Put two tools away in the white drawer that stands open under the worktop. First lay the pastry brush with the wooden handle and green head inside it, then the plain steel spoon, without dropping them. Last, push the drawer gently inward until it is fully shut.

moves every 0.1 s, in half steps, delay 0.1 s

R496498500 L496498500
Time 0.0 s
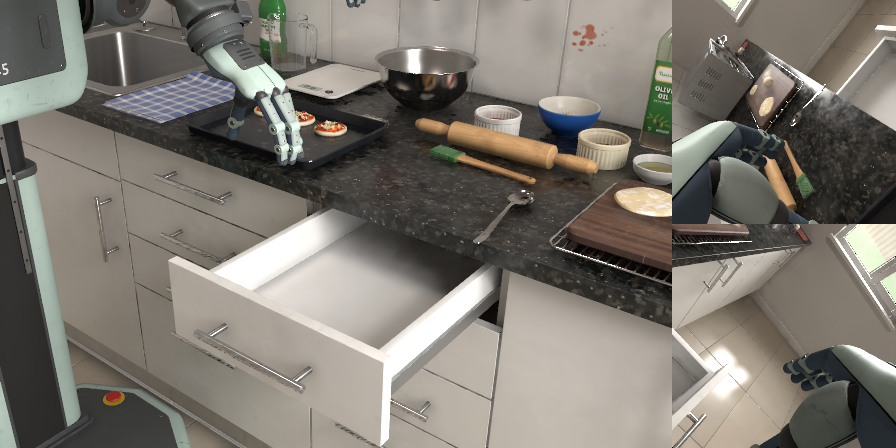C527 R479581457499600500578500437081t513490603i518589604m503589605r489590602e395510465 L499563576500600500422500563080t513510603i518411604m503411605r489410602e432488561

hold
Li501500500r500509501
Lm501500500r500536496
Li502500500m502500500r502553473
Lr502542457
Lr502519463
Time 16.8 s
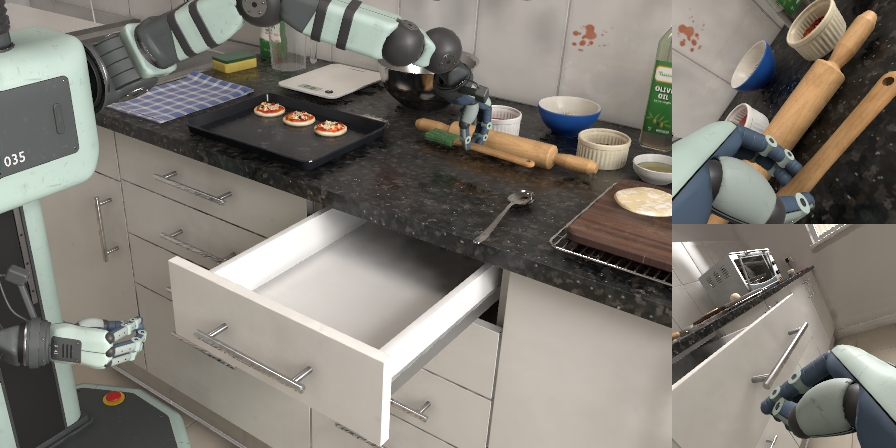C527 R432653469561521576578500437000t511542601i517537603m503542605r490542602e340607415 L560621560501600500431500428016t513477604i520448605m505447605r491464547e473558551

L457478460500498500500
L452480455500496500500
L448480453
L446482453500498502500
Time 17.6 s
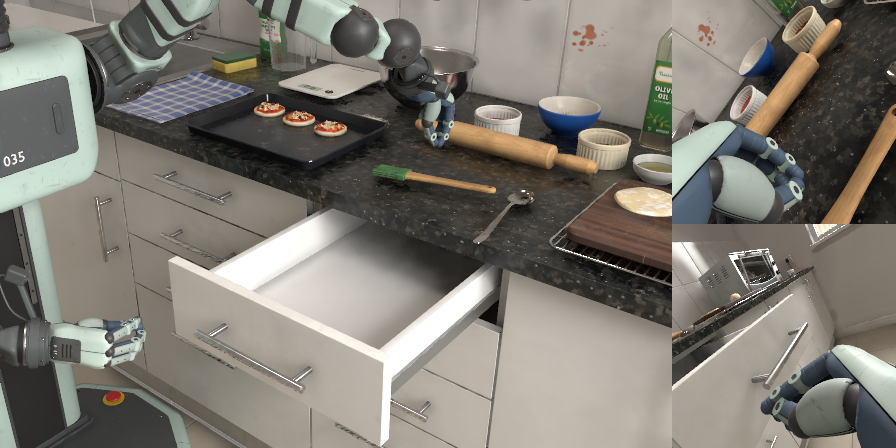C527 R431653469561521576578500437000t511542601i517537603m503542605r490542602e340607415 L540614541500600500433500425000t514463601i519455603m505455602r491464547e460544543

Lt499503503i501500501m500501502
Li501503501r500501506
Lt500495500i500504500m500505500
Lt500495500i500505500m500504500
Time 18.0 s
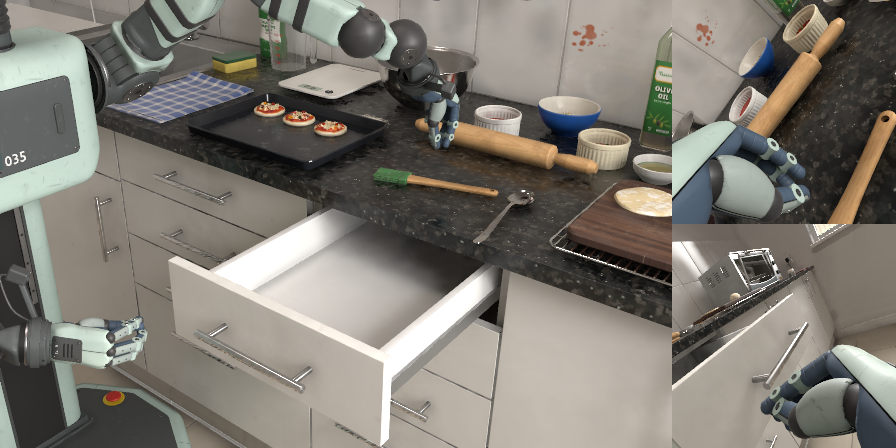C527 R432654469561521576578500437000t511542601i517537603m503542605r490542602e340607415 L544615544500600500433500426001t513468605i520454606m505455605r491466555e461545543

Lt500497500i500502500m500503500
L500498502t500507502i501490503m499506495
Lt500520503i499473503m499511481
Lt499533501i494462499m499509467
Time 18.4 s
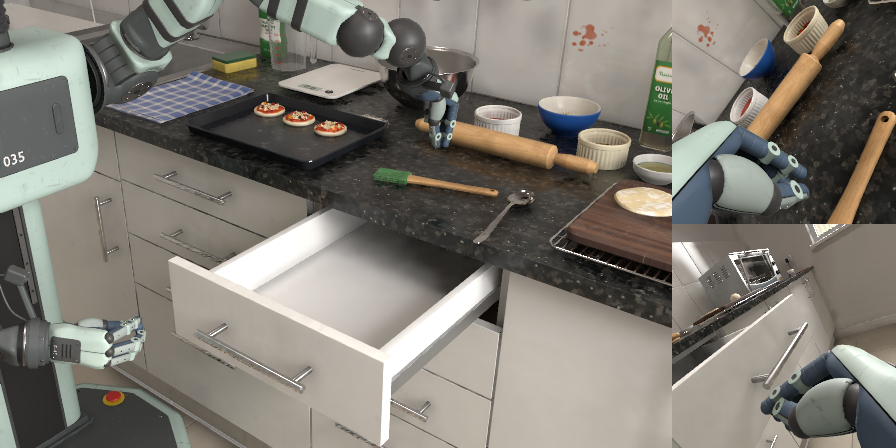C527 R431653469561521576578500437000t511542601i517537603m503542605r490542602e340607415 L544614544500600500433500426002t513470606i521450608m504461602r491466555e461545543

Lt500535497i494470497m501500466
Lt501525496i496481496
Lt501514497i497491497
Lt500506498m500498497
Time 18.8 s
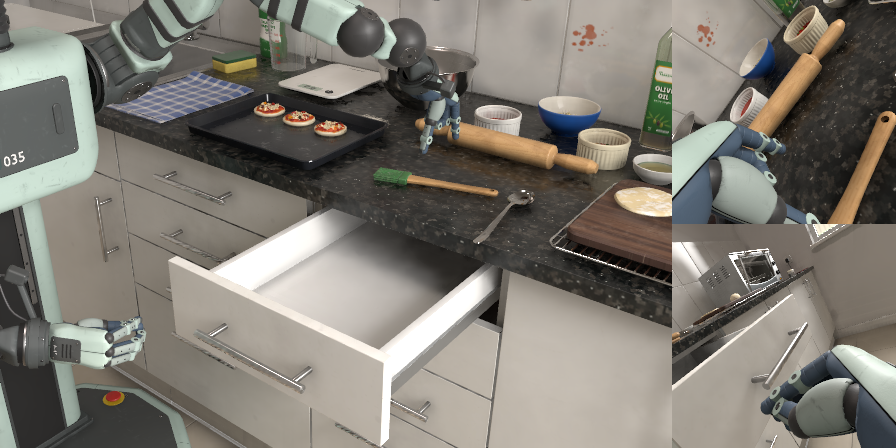C527 R431653469561521576578500437000t511542601i517537603m503542605r490542602e340607415 L544614544500600500433500426054t513507604i515414605m505464564r491466555e461545543

hold
L496500502t500496501i499503501
L494502501500496500500t500492500i499507499
L490504501500492500500t500489496i500509495
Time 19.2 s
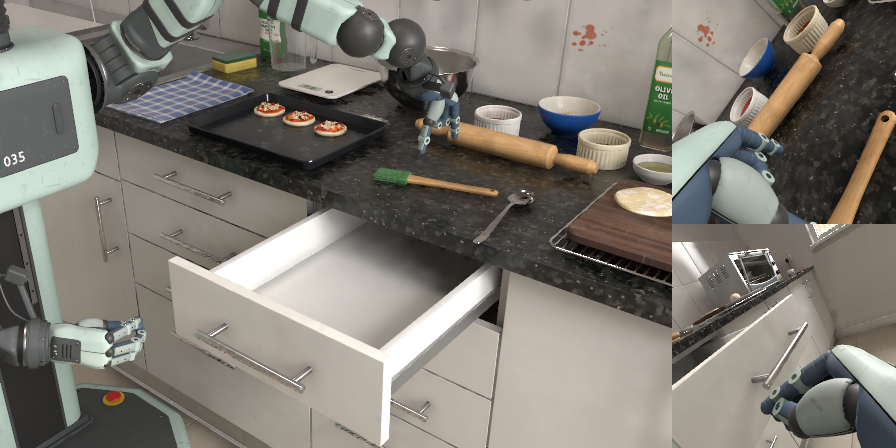C527 R431653469561521576578500437000t511542601i517537603m503542605r490542602e340607415 L543615544500600500433500425056t513508604i513415605m505463562r491466555e461545543

L484510499500488500500t500488490i500510490
L482514498500484498500t500490488i500509488
L482518498500484500500t500490490i500509491
L484520501500482500500t500490495i500509496
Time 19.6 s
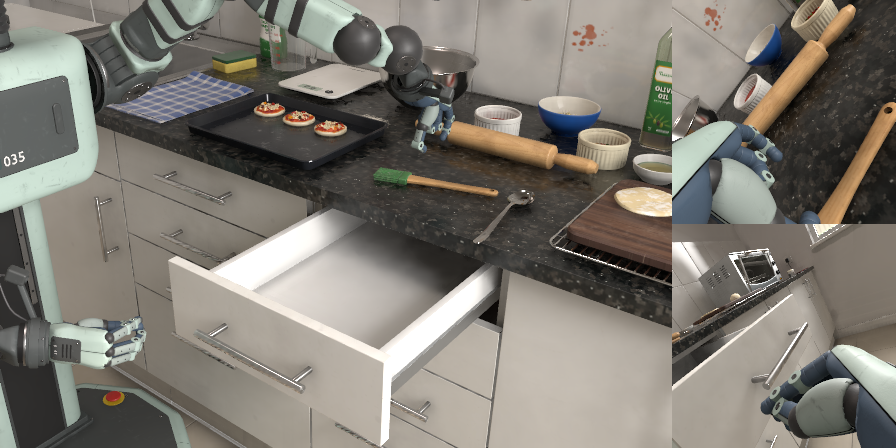C527 R431653469561521576578500437000t511542601i517537603m503542605r490542602e340607415 L541617544501600500441501419033t513492594i513430594m505463562r491466555e461546542

L488520501500482500500t500499500i500501500
L492520501500482500500t500499500i500501500
L494522499500484500500t500497499i500503499
L494520499500484500500t500497498i501505498
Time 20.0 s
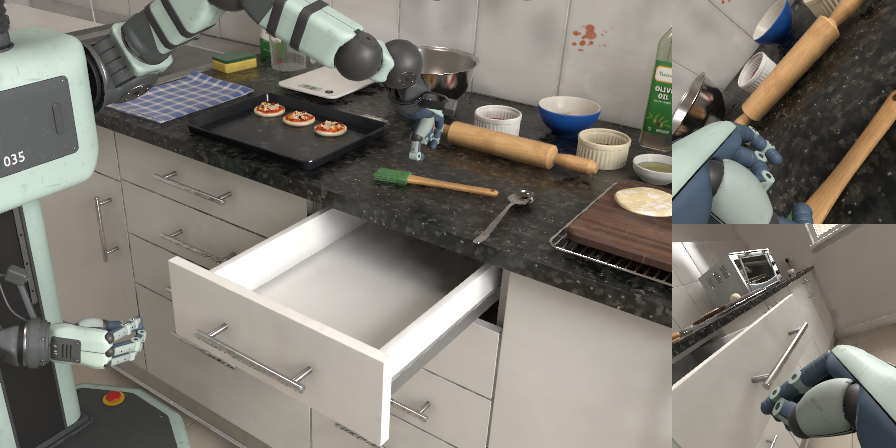C527 R431653469561521576578500437000t511542601i517537603m503542605r490542602e340607415 L539622543500600500452500412026t513487591i513435592m505463562r491466555e462549539

L496518500500486500500t500500499i500501500
L496514502500490500500t501500500i500500501
L496508502500492500500t500498500i500503500m500500499r500500499
L498504502t500501500i500501500m500501500r501500500
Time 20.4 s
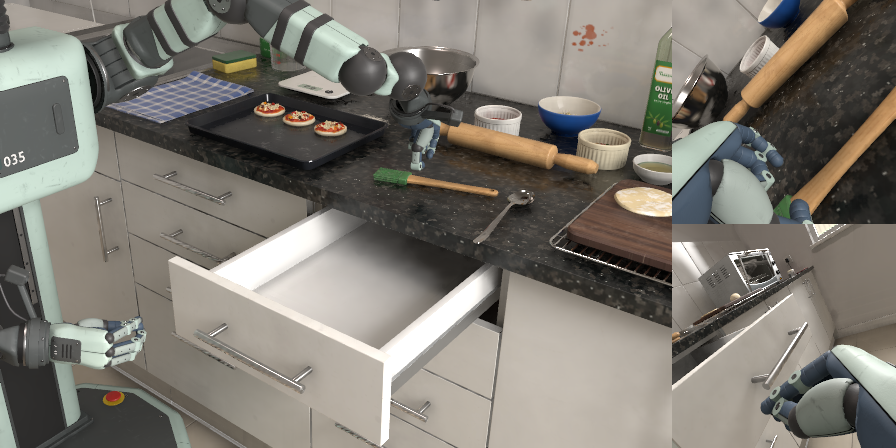C527 R432654469561521576578500437000t511542601i517537603m503542605r490542602e340607415 L538625543500600500460500408022t514485590i514437592m505463562r491466555e464554537

Lt500501500
Lt500499500i500498500m500500501r500500501
Li500499500
hold
L498502502
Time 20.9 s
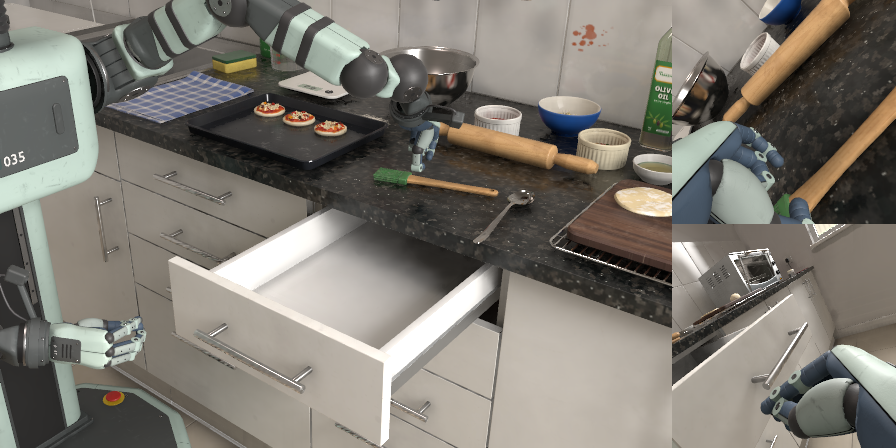C527 R431653469561521576578500437000t511542601i517537603m503542605r490542602e340607415 L538626543500600501461501408020t513484590i514438591m505463563r492466556e464555537

L496506502
L496510502
L496514502
L498518502498500500500
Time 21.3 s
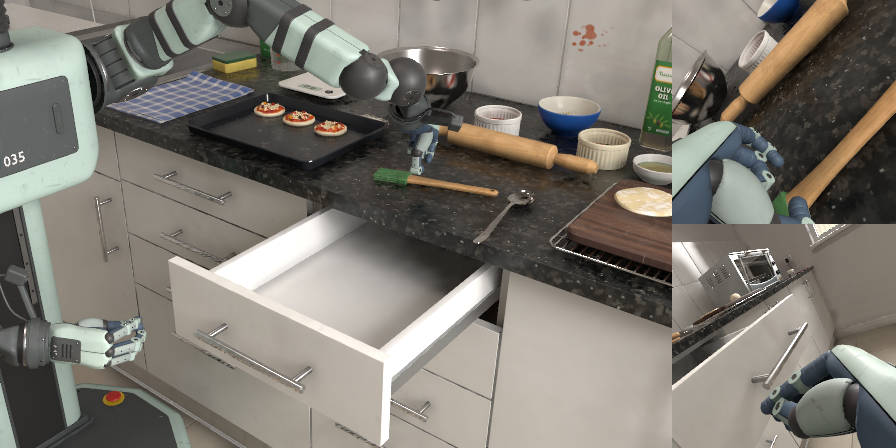C527 R431653469561521576578500437000t511542601i517537603m503542605r490542602e340607415 L538627543500600501461501408020t513483590i514438591m505463563r492466556e465555537

L498520502
L498518504
L498514504
hold
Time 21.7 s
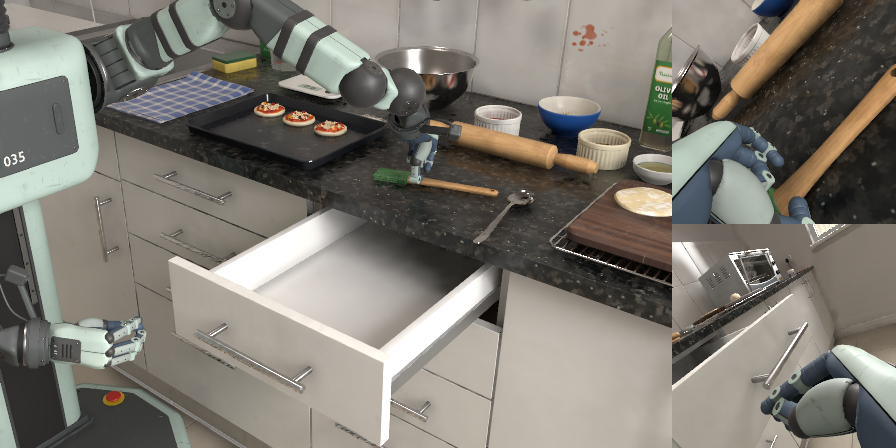C527 R431653469561521576578500437000t511542601i517537603m503542605r490542602e340607415 L538632543500600500461500408020t513483590i514438591m505463563r492466556e466556537

L498502502
hold
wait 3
L498500502
L498502502
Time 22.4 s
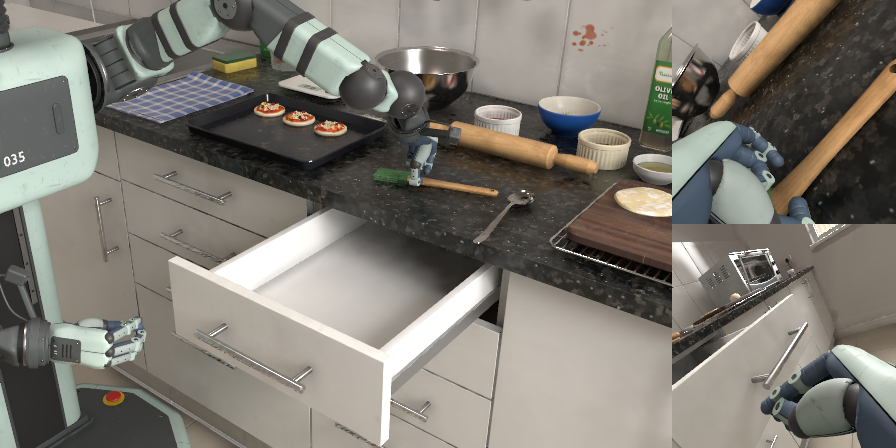C527 R431653469561521576578500437000t511542601i517537603m503542605r490542602e340607415 L538632543500600500461500408020t513483590i514438591m505463563r492466556e466556538

hold
L498502502
L498502502
L498502502
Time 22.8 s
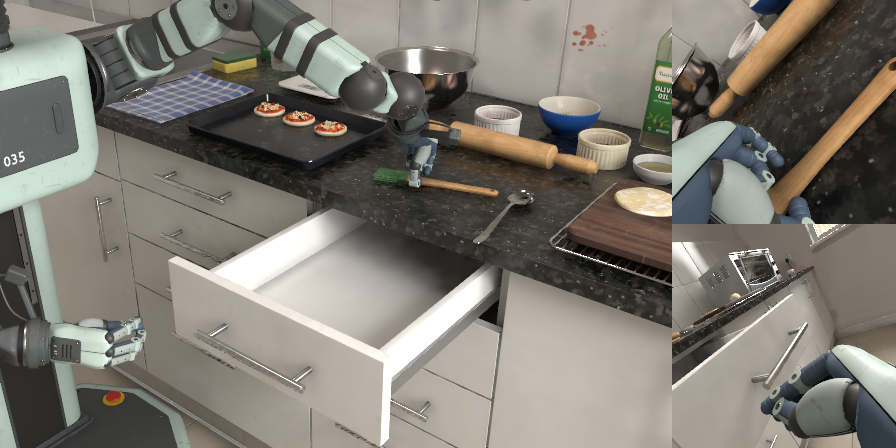C527 R431653469561521576578500437000t511542601i517537603m503542605r490542602e340607415 L537633543500600500461500408020t513483590i514438591m505463563r492466556e466556538

hold
L498502502
hold
hold
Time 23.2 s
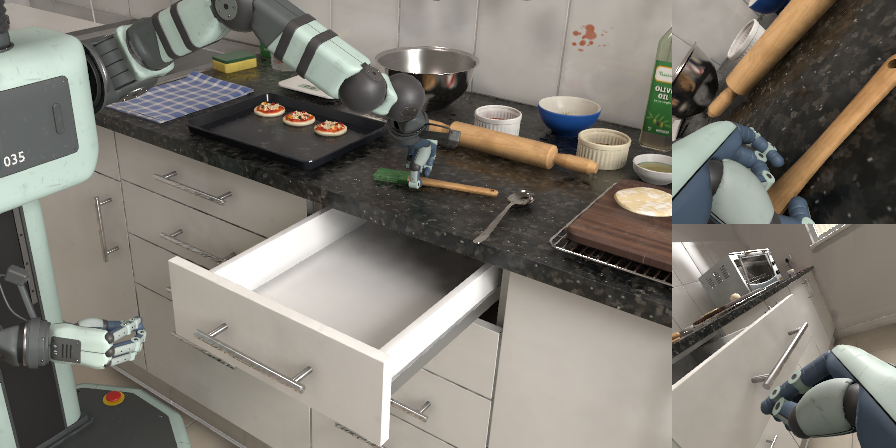C527 R431653469561521576578500437000t511542601i517537603m503542605r490542602e340607415 L537634543500600500461500408020t513483590i514438591m505463563r492466556e466557538

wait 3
L500500500
L500502500
L498502502
L498502502
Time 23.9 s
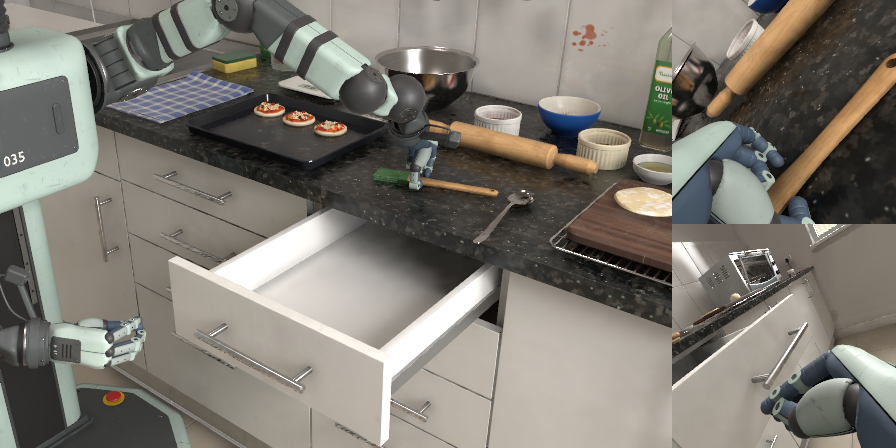C527 R431653469561521576578500437000t511542601i517537603m503542605r490542602e340607415 L538634543500600500461500408020t513483590i514438591m505463563r492466556e466557537

L498502502
L498502502
L498504502
hold
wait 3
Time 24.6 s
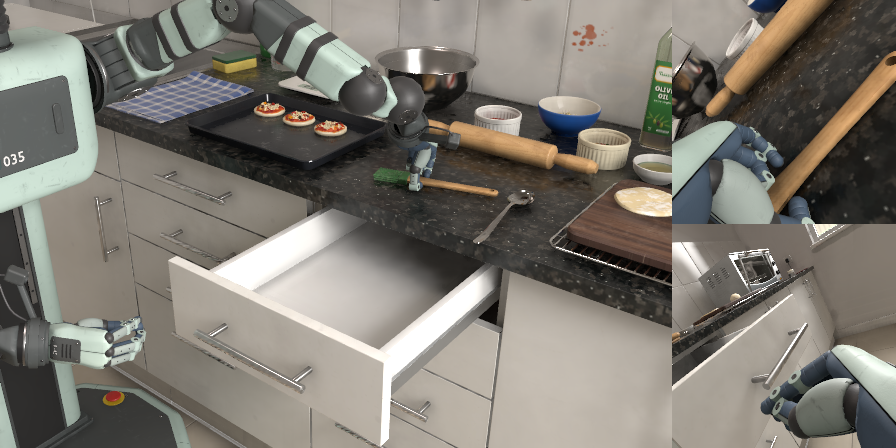C527 R431653469561521576578500437000t511542601i517537603m503542605r490542602e340607415 L538634543501600500461500408020t513483590i514438591m505463563r492466556e467557538

hold
Lt501497501i500502501
Lt501495501i501504501
Lt501496500
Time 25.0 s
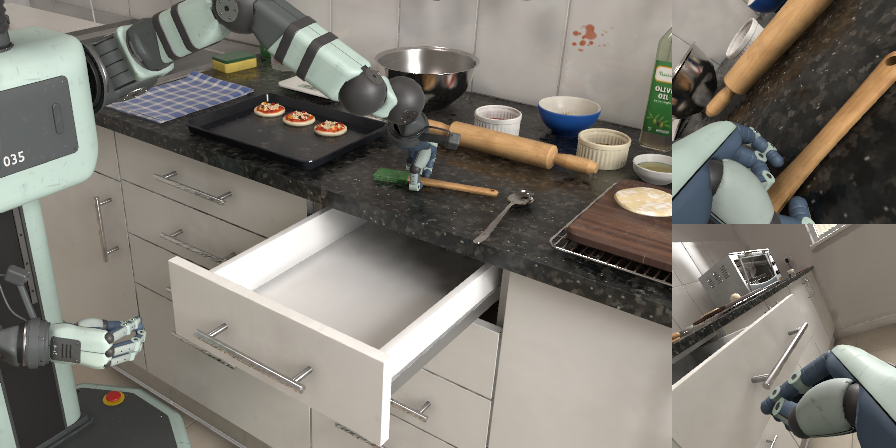C527 R431653469561521576578500437000t511542601i517537603m503542605r490542602e340607415 L538634543501600500461500408019t514483590i514438591m505463563r492466556e467557538

L498502500i500505500
Lt500498499i500505500
Lt500498500
Lt500498500i500504501
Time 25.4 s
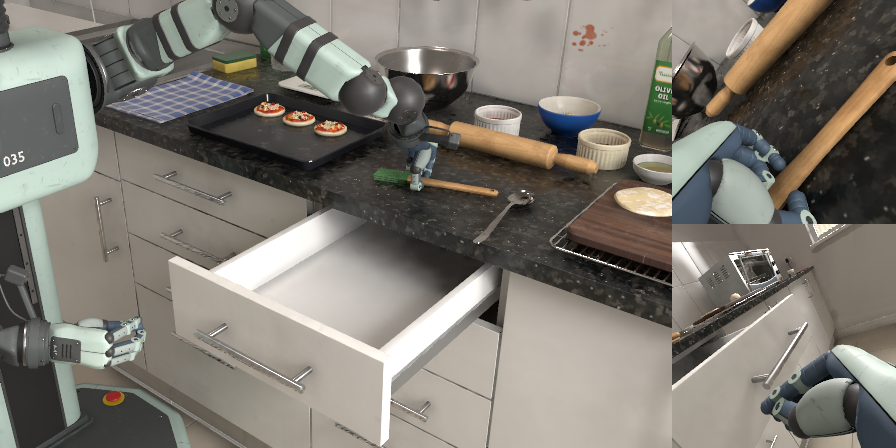C527 R431654469561521576578500437000t511542601i517537603m503542605r490542602e340607415 L538634543500600500461500408012t514479590i514444591m505463563r492466556e467557537

Lt500501500i500500501
Lt500499499i500502499m500500499r500500499
Lt500497499i500503499m500500497r500500497
Lt500497499
Lt500496499i500504499m500500497r500500498
Lm500500497r500500498
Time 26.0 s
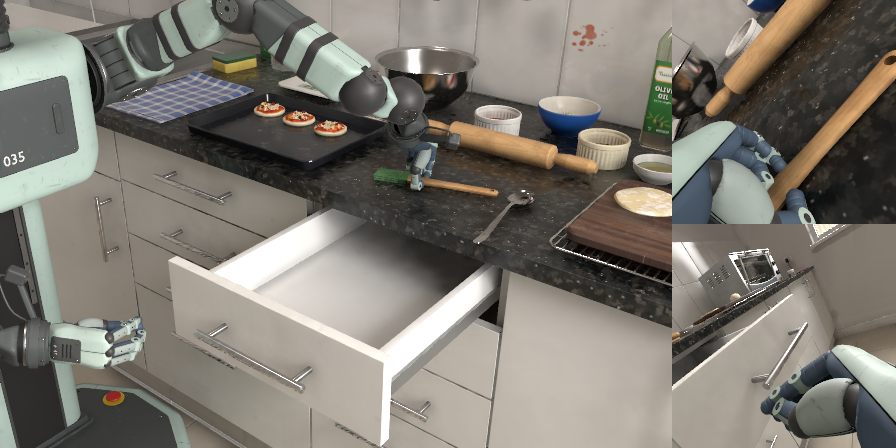C527 R431653469561521576578500437000t511542601i517537603m503542605r490542602e340607415 L538635543500600500461500408010t514477590i515446591m505463560r492466553e467557537

Lr500500498
Lm500500497r500500498
L498498502r500500498
hold
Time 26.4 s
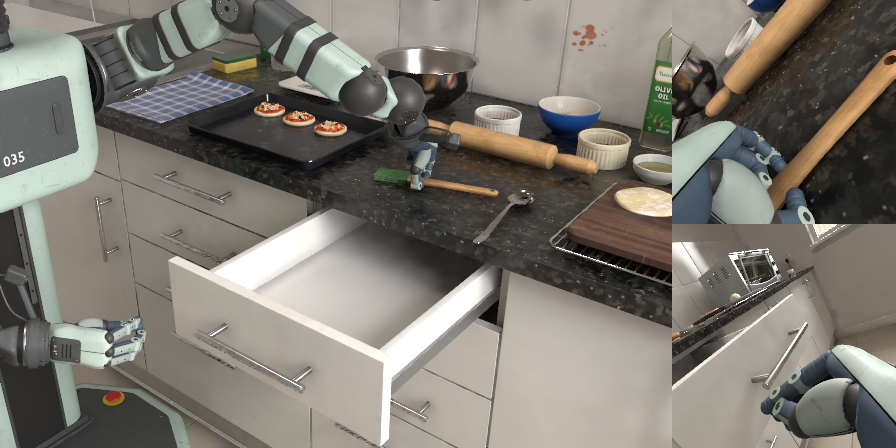C527 R431653469561521576578500437000t511542601i517537603m503542605r490542602e340607415 L538635543500600500461500408009t514477590i515446591m505463556r492466551e467557537

L500494502m500499498r500499498
L500490502
L500486502
L498486504
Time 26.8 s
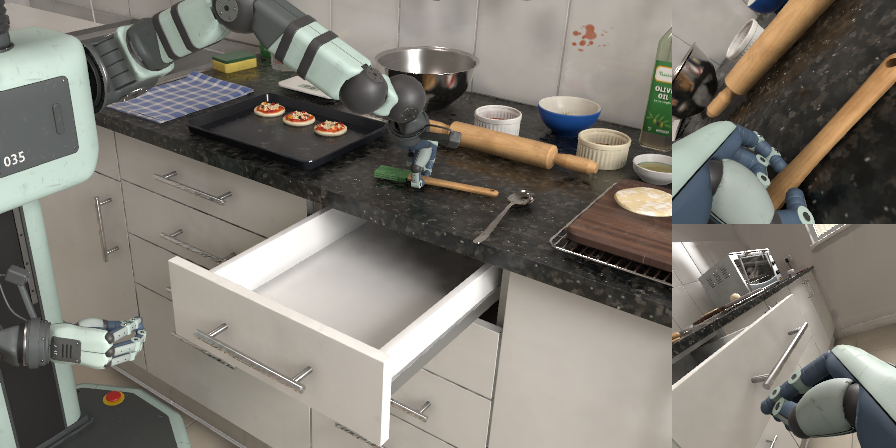C527 R431653469561521576578500437000t511542601i517537603m503542605r490542602e340607415 L538634543500600500461500408010t514476590i515446591m505462554r492465549e466557537

L498488504
hold
hold
L500498500
